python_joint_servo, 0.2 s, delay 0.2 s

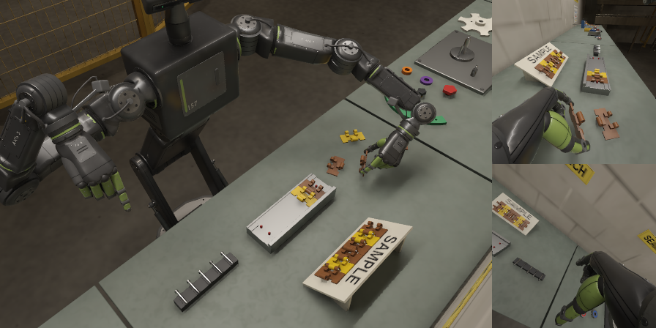R joints 35 83 27 121 96 -114 30, 296 -403 402, 0 0 -100, 100 0 0, 72, tips 15 -12 123, 15 106 124, 6 44 75, -10 40 66, -21 39 60. L joints 75 43 -97 38 145 -90 -65, 483 318 59, -53 -28 -80, -46 89 0, 52, tips 16 0 125, 15 -90 125, 7 -45 63, -10 -43 56, -22 -41 51. Torso joints 462. Base. Camera 872 -555 1066, -49 45 -75, 70 72 -3
right.servo_j([0.603, 1.450, 0.463, 2.106, 1.684, -1.992, 0.530])
right.gripper.move(0.072)
right.move_thumb(0.015, -0.012, 0.123)
right.move_index(0.015, 0.106, 0.124)
right.move_middle(0.006, 0.044, 0.075)
right.move_ring(-0.010, 0.040, 0.066)
right.move_little(-0.021, 0.039, 0.060)
left.servo_j([1.301, 0.758, -1.692, 0.665, 2.526, -1.570, -1.128])
left.gripper.move(0.052)
left.move_thumb(0.016, 0.000, 0.125)
left.move_index(0.015, -0.090, 0.125)
left.move_middle(0.007, -0.045, 0.063)
left.move_ring(-0.010, -0.043, 0.056)
left.move_little(-0.022, -0.041, 0.051)
torso.move(0.462)
base.move(0.000, 0.000, 0.000)

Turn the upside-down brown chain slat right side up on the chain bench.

right.servo_j([0.604, 1.452, 0.463, 2.105, 1.686, -1.992, 0.530])
right.move_index(0.016, 0.106, 0.124)
right.move_ring(-0.010, 0.041, 0.066)
left.servo_j([1.231, 0.696, -1.588, 0.521, 2.479, -1.634, -1.124])
left.gripper.move(0.038)
left.move_thumb(0.017, -0.017, 0.126)
left.move_index(0.016, -0.075, 0.126)
